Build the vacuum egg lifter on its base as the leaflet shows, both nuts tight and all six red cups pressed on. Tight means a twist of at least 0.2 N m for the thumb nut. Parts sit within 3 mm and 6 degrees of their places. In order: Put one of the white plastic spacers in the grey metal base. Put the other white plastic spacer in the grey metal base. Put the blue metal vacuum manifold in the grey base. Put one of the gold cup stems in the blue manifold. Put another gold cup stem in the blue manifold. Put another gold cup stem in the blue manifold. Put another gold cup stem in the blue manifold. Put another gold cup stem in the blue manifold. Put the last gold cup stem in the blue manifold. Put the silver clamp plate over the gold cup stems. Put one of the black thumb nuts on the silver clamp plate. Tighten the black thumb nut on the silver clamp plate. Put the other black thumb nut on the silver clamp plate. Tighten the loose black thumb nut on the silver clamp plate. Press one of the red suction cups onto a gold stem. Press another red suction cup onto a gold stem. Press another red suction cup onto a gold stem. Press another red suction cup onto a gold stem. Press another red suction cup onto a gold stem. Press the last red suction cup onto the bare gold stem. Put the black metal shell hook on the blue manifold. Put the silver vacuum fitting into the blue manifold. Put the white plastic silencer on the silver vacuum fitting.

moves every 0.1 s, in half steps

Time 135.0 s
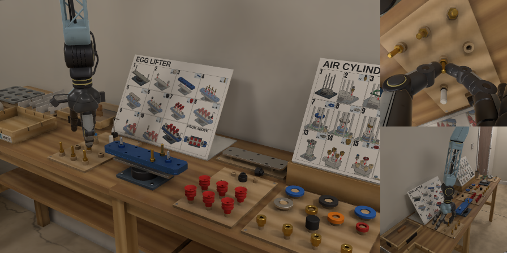C521 R417636573500600500465500594003t500486675i530610669m500512678r470611668e419456540

Ri500492505r500492505
Rr500492505
R499498499i500495503r500492504
R500492500
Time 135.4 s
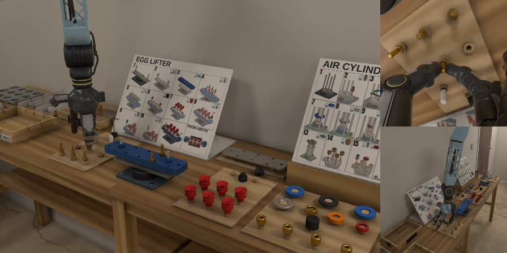C521 R417636573500600500465500594003t500486675i530602673m500512678r470600674e419456540

R500486500
R501478499r500495502
R501470499
R501462499
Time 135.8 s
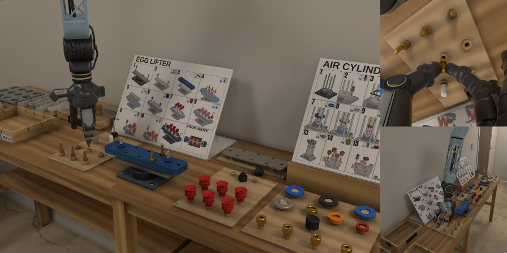C521 R417630573500600500465500594003t500486675i530601674m500512678r470595676e419451540

R503456497
R507452493
R513446488
R519440479
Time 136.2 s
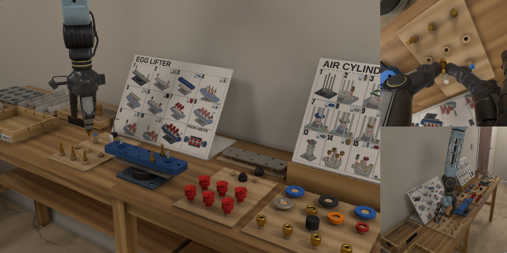C521 R419620571500600501465500594003t500486675i530601674m500512678r470595676e420441538

R524436475
R524438475
R525448474500506500500
R532462470500516500500
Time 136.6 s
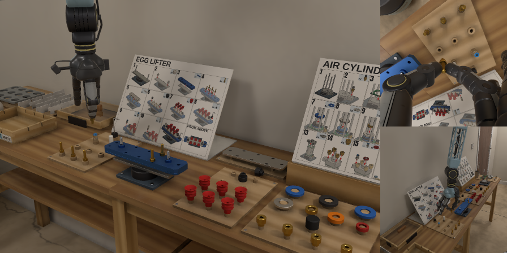C521 R425607566500600501468499595003t500486675i530601674m500512678r470595676e424428533

R538478465500524500500
R541492462500530500500
R544498459500534500500
R545500458500534500500
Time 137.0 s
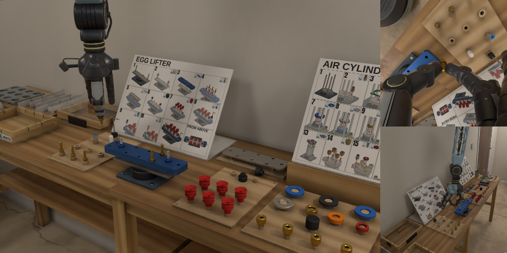C521 R434605558501600501491499600003t500486675i530601674m500512678r470595676e429424530

R545500458500532500500
R544500456500532500500
R543500458501534499500
R541500459501534499500
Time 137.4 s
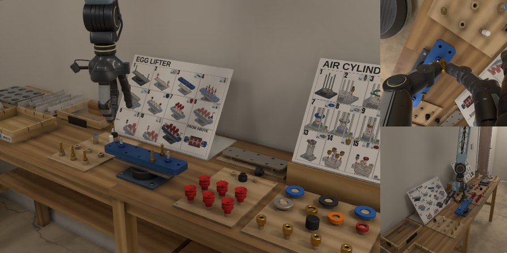C521 R443606549502600502515498599003t500486675i530601674m500512678r470595676e435423527

R541500456501534499500
R543500455503534500500
R544500453503534500500
R547500454500532500500
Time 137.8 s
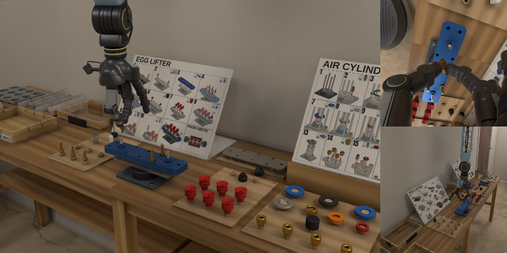C521 R452606539502600503540496592003t500486675i530601674m500512678r470595676e442422523

R545502455500532500500
R544502459503534500500
R540506463503530500500
R531514469501524499500
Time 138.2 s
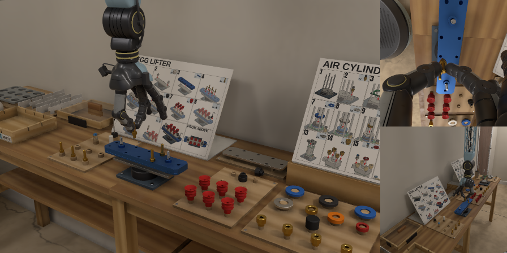C521 R461607531503600504560495580003t500486675i530601674m500512678r470595676e451422519

R521524478500516500500
R509532489500508500500
R504534496
R501532499
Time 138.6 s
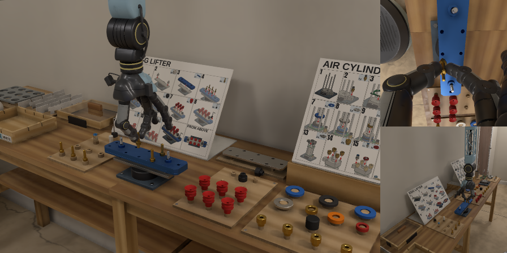C521 R463613528503600504564495577003t500486675i530601674m500512678r470595676e455428519

R500526500
R500518500
R500510500
hold
